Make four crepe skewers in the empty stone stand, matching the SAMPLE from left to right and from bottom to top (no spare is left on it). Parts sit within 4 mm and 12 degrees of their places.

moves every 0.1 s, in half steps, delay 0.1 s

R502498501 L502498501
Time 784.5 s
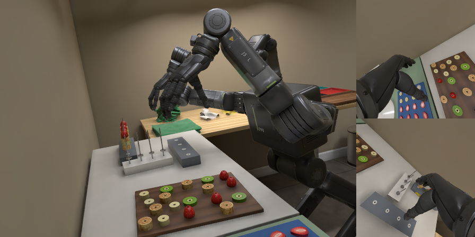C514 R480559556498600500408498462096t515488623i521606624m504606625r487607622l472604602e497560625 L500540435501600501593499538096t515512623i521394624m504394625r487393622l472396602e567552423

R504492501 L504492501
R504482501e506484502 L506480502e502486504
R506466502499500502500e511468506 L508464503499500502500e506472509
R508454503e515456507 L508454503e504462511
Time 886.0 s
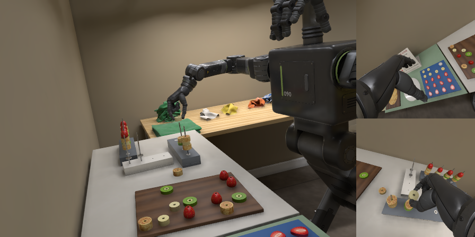C514 R491574557499593463400498496014t515527624i516568625m506545563r490542556l478542551e571531630 L558500391501600501593499537096t515512623i521394624m504394625r487393622l472396602e621511368

R501510498
R500510497
R498508499
hold
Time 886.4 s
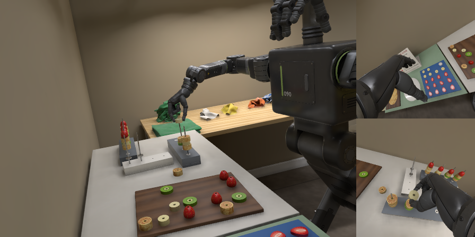C514 R492576557499593463400498496014t515527624i516568625m506545563r490542556l478542551e572530630 L558500391501600501593499537096t515512623i521394624m504394625r487393622l472396602e621511368

R500502500
hold
hold
R500516500
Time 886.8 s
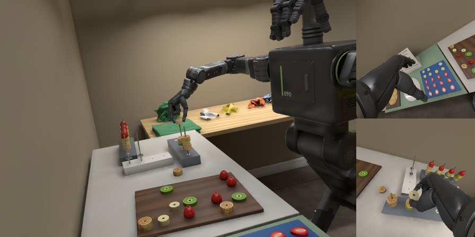C514 R492577557499593463400498496014t515527624i516568625m506545563r490542556l478542551e572530630 L558500391501600501593499537096t515512623i521394624m504394625r487393622l472396602e621511368

R504536501
R506556502
R509566502
R506554502
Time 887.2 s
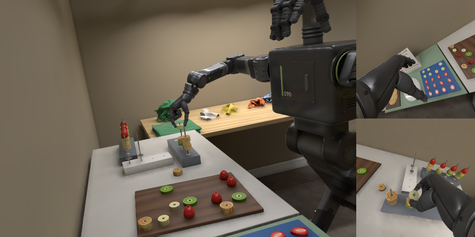C514 R492585557499593463400498496014t515527624i516568625m506545563r490542556l478542551e572530630 L558500391501600501593499537096t515512623i521394624m504394625r487393622l472396602e621511368

R503534500t501508498i500492498
R500518500t500503499i500497499
Rt500499500i500501500
R498500499t500499500i501501500
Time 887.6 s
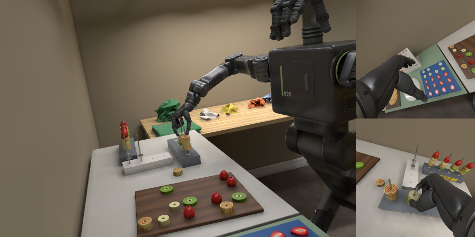C514 R493593558499593463400498496015t515527624i515568625m506545563r490542556l478542551e571530630 L558500391501600501593499537096t515512623i521394624m504394625r487393622l472396602e621511368

Rt500498500i500502500
Rt500498500i500502500
Rt500494500i500505500m500499502r500499501l500499501
Ri500503500m500499506r500497503l500500503
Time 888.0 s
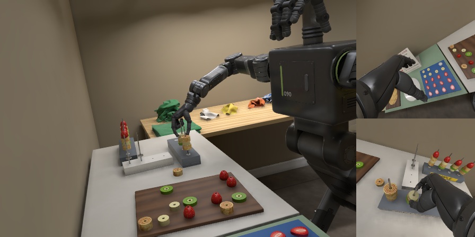C514 R493594558499593463400498496018t515525624i515571625m506545563r490542556l478542551e571530630 L558500391501600501593499537096t515512623i521394624m504394625r487393622l472396602e621511368

Ri500502500m500498507r500499506l500499504
Rm500499507r500499505
R500488497m500500505l501498504
R498464499m500501504r500500502
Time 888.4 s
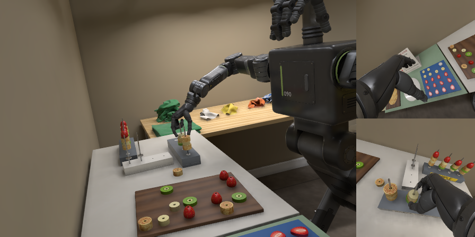C514 R493593558499593463400498496024t515520624i515574625m506543570r490540562l478541555e571530630 L558500391501600501593499537096t515512623i521394624m504394625r487393622l472396602e621511368

R494438498500502500500t500502500i500499500r500500504l501499504e510506503
R485412496500504500500t500506499i500494499m499500500r500500502l500500501e500512500
R467408490500508500500t500501500i500499500m500500501r500500502l500500501
R439424481500514500500t500504500i500496500m500500499r500501500
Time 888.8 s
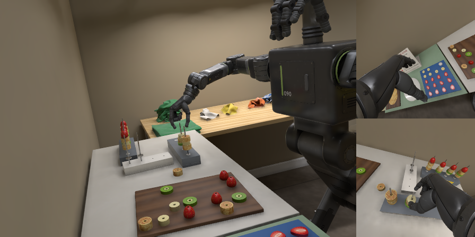C514 R492581557498593462400497498021t515522624i515572625m506544574r490540565l479539559e572531631 L558500391501600501593499537096t515512623i521394624m504394625r487393622l472396602e621511367

R412450473499518502500t500498501i499502501m500500501r500500501
R396476468499522502500
R394498467499524502500i500502500
R396510468498524503500
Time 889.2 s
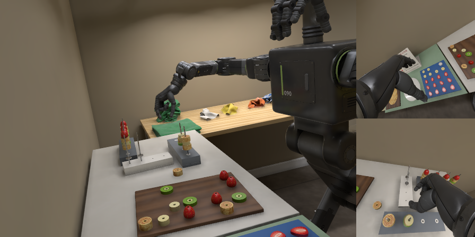C514 R478570553494592462400497508020t515523624i515571626m506543574r490540566l479539559e555531626 L558500391501600501593499537096t515512623i521394624m504394625r487393622l472396602e621511367

R402512470498524503500
R414512474498520503500
R433510479499516504500
R454508485500512503500
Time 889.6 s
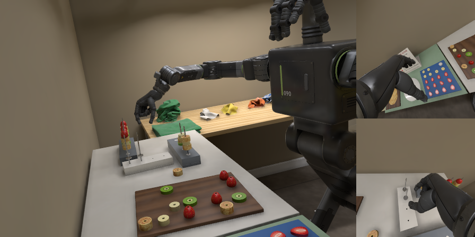C514 R456571546487592462403497525022t515521625i515573625m506543574r490540566l479539559e538533615 L557500391501600501593499537096t515512623i521394624m504394625r487393622l472396602e621511367

R473504492500508503500
hold
R500498500
hold
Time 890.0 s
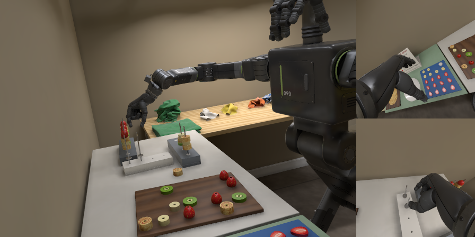C514 R447573543483591463405495532022t515521625i515573625m506543574r490540566l479539559e532534611 L557500391501600501593499537096t515512623i521394624m504394625r487393622l472396602e621511367

hold
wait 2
R502498501
hold
hold
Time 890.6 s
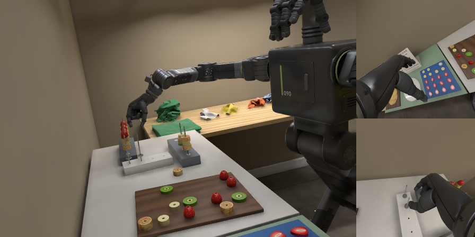C514 R447573544483591463405495532022t515521625i515573625m506543574r490540566l479539559e532534611 L557500391501600501593499537096t515512623i521394624m504394625r487393622l472396602e621511367

hold
R499512494
R499528489
R500550487
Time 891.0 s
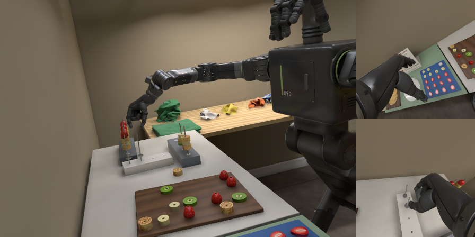C514 R447574543482591463405495532022t515521625i515573625m506543574r490540566l479539559e532534611 L558500391501600501593499537096t515512623i521394624m504394625r487393622l472396602e621511367

R499568489
R500584493
R500592497
R500584500
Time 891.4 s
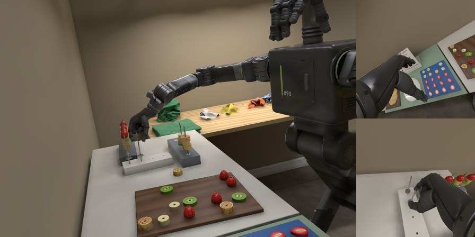C514 R446588541483591463405495532022t515521625i515573625m506543574r490540566l479539559e531538609 L557500391501600501593499537096t515512623i521394624m504394625r487393622l472396602e621511367

R502566501
R503546500
R501524498
R502512501
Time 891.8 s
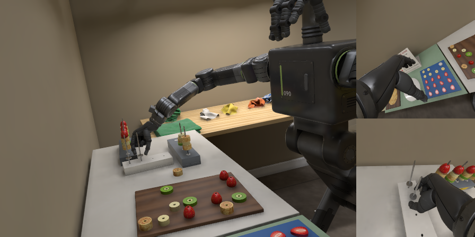C514 R446603541483591463405495532022t515521625i515573625m506543574r490540566l479539559e530543608 L557500391501600501593499537096t515512623i521394624m504394625r487393622l472396602e621511367

hold
R502500501
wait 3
Rt500507500i499495500
Rt500512500i500489500
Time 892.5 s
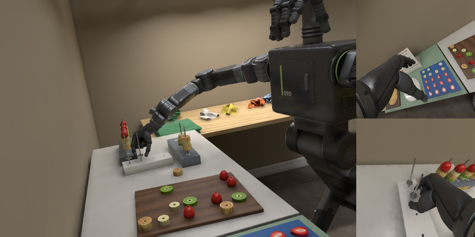C514 R446605541482591463405495532022t515521625i515573625m506543574r490540566l479539559e530543608 L557500391501600501593499537096t515512623i521394624m504394625r487393622l472396602e621511367

Rt500512500i500488500
Rt500503499i500497499
Rt501506498i501494498m500500498r500501498l500500499
Rt501511496i502490496m500500497r500500497l501500497
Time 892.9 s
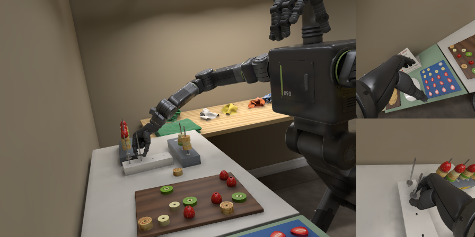C514 R446605541482591463405495532010t515530625i515565626m506543574r490540566l479539559e530543608 L557500391501600501593499537096t515512623i521394624m504394625r487393622l472396602e621511367

Ri502490497m500500497r500500497
Rt501511497i501489497m500500497r500500497l501501497
Rm500500497r500500497
Rm500500497r500500497l500500498
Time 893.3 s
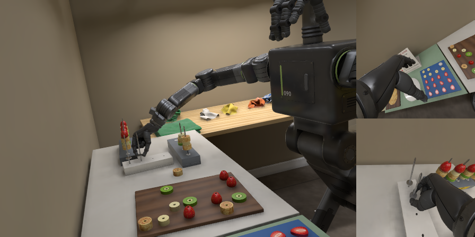C514 R446605541483591463405495532008t515531624i515564625m506544571r490540562l479539556e530543608 L557500391501600501593499537096t515512623i521394624m504394625r487393622l472396602e621511367

Rm500500497r500500497l500500498
R500488500e499490502
R500470500m500500497r500501497l500501498
R502452501
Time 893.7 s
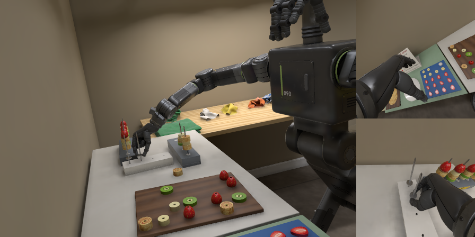C514 R446605541483591463405495532009t515530624i515564625m506544567r490540559l479540553e530543608 L557500391501600501593499537096t515512623i521394624m504394625r487393622l472396602e621511367

R506442502m500500497l500501498
R523442515m500501498r499501499
R546450538
R566464555
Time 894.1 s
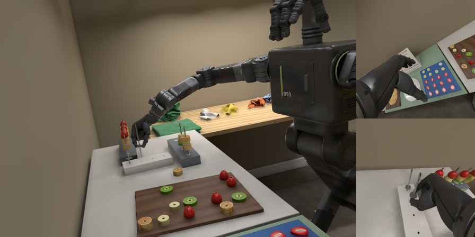C514 R448594542482591463405495532009t515530624i515564625m506544564r490541557l478541551e532539611 L557500391501600501593499537096t515512623i521394624m504394625r487393622l472396602e621511368

R578482562498498499500m500501499r500502499l500501500
R583496566
R583506566
R582512568497500500500
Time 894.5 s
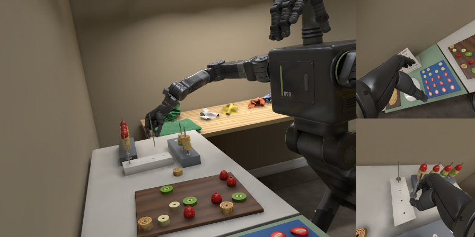C514 R464589555483591463405495532009t515530624i515564625m506545563r490543556l478542551e549534622 L558500391501600501593499537096t515512623i521394624m504394625r487393622l472396602e621511368

R580516564
R572516558498498499500e587476524
R561516549e578484517
R546512538
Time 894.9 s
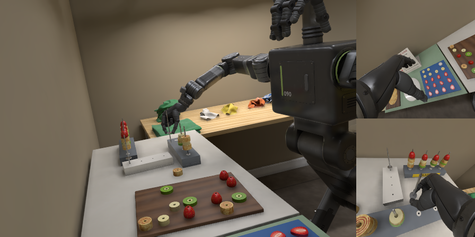C514 R481593569482591461405495532009t515530624i515564625m506546563r490543556l478542551e569529630 L558500391501600501593499537096t515512623i521394624m504394625r487393622l472396602e621511367

R533512526
R517504513
R506502505
R500500500
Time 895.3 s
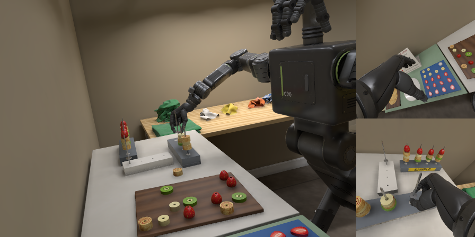C514 R488595575483590461405495531009t515530624i515564625m506546563r490543556l478542551e579526631 L558500391501600501593499537096t515512623i521394624m504394625r487393622l472396602e621511368

hold
hold
hold
hold
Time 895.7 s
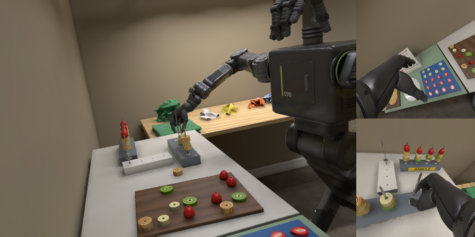C514 R489595576483591461405496531009t515530624i515564625m506546563r490543556l478542551e579526631 L558500391501600501593499537096t515512623i521394624m504394625r487393622l472396602e621511368

R497498498
hold
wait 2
R500504497
R500506497
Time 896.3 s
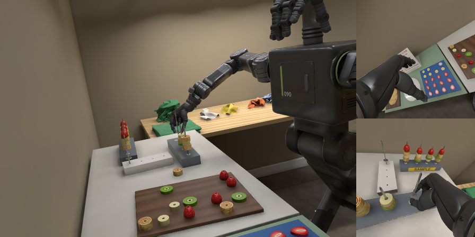C514 R488595576483591461405496531009t515530624i515564625m506546563r490543556l478542551e579526631 L558500391501600501593499537096t515512623i521394624m504394625r487393622l472396602e621511368

R498506499499500502500
R498506499
hold
hold
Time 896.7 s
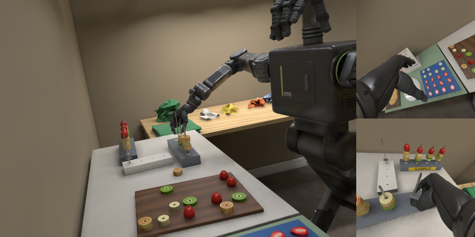C514 R488597576482590461405495531009t515530624i515564625m506546563r490543556l478542551e578526631 L558500391501600501593499537096t515512623i521394624m504394625r487393622l472396602e621511368

hold
R501504498
R501508498
hold
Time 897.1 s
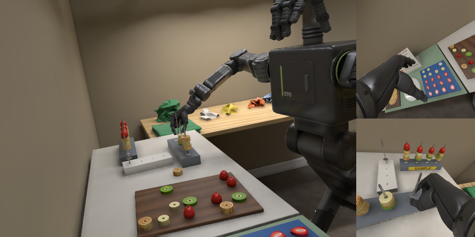C514 R489598576482590461405495531009t515530624i515564625m506546563r490543556l478542551e578526631 L558500391501600501593499537096t515512623i521394624m504394625r487393622l472396602e621511368

hold
R500500500
hold
R498500499
R498504499
